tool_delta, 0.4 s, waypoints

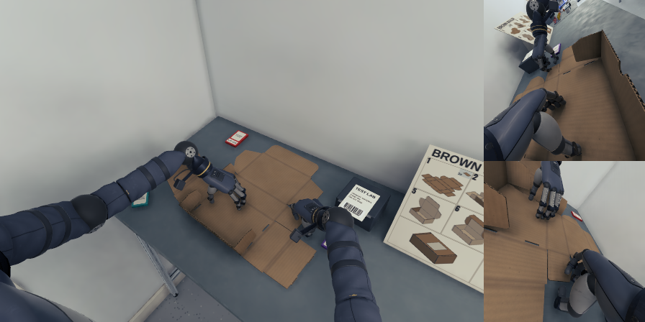R 112 806 534, -5 99 13, -38 -14 91, 14, tips 17 27 107, 18 67 107, 6 44 74, -9 40 66, -21 39 59. L -120 789 621, 2 100 1, -95 1 30, 83, tips 16 4 124, 22 -93 126, 4 -95 125, -13 -97 121, -27 -96 107. Base. Camera 1655, -6 69 72, 100 9 0

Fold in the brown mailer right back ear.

R503513515500500500501t500500500i500501500m500500500r500500500l500500500 L502504521499501500499t499498500i500499500m500500501r500500500l500499500 B500500500
